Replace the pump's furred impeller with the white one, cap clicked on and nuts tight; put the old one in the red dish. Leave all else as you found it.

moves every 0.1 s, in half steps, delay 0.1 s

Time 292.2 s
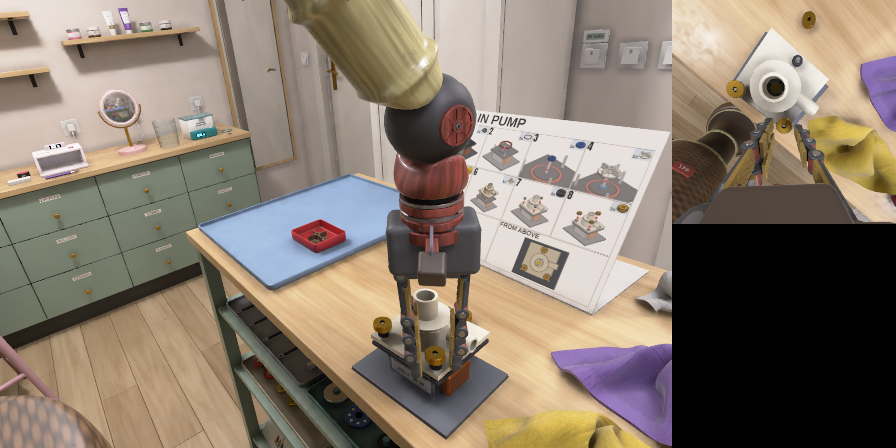C525 R518593350500600500600500496032e453446320

R508498503498372499500
R507496505498372499500
R505496506498380499486
R504496505498408499500
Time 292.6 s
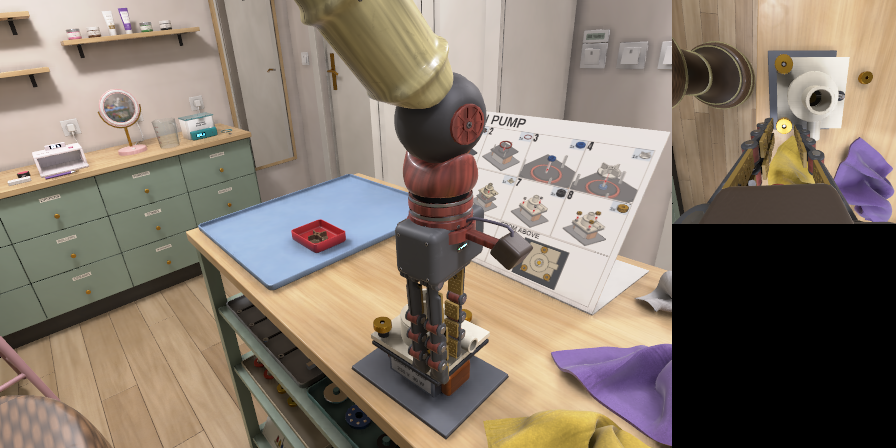C525 R520594351500600500566500575032e455447320

R500498503500448500500
R497498498501520498500
R493496493503586500500
R490496490502620501500
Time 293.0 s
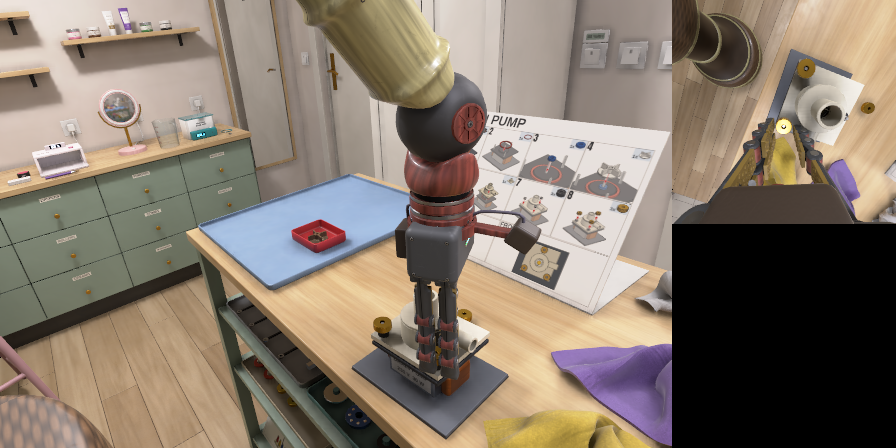C525 R520594352500600500553500585026e455447321

R489496492502628501500
R487496494500626500492
R488496496502626501500
R487496498502628501500
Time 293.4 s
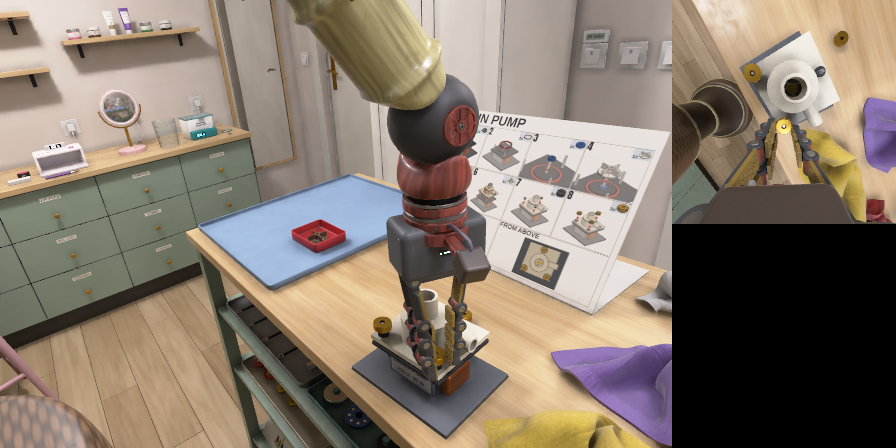C525 R518594350501600500599499513022e453446320

R488496499502622501514
R490496500500594503510
R493496500502552501500
R500496497502478501500
